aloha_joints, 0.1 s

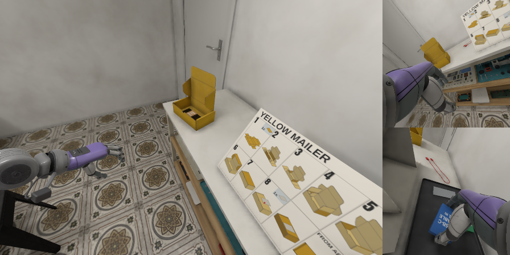R joints 113 99 -121 94 109 -23 -23, 372 -518 820, -4 8 -100, 100 5 -3, 79, tips 16 2 124, 21 96 126, 4 96 125, -13 96 122. L joints 68 92 -72 121 85 -12 -11, 429 293 890, 21 -15 -97, -79 55 -26, 56, tips 15 -12 125, 21 -82 125, 4 -83 126, -13 -82 122. Torso joints 427. Base. Camera 171 6 1316, 74 6 -66, 8 -100 0
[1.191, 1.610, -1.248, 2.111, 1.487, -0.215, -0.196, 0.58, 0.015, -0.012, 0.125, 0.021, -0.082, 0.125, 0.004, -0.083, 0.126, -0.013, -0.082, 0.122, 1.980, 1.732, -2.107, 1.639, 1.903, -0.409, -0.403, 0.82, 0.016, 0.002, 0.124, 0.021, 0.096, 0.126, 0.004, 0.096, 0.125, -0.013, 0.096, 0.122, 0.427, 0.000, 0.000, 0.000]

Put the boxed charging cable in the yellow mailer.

[1.208, 1.611, -1.264, 2.112, 1.487, -0.216, -0.196, 0.58, 0.015, -0.012, 0.125, 0.021, -0.082, 0.125, 0.004, -0.083, 0.126, -0.013, -0.083, 0.122, 1.942, 1.803, -1.930, 1.716, 1.803, -0.544, -0.299, 0.67, 0.015, 0.023, 0.124, 0.021, 0.084, 0.127, 0.004, 0.091, 0.125, -0.013, 0.092, 0.122, 0.426, 0.000, 0.000, 0.000]
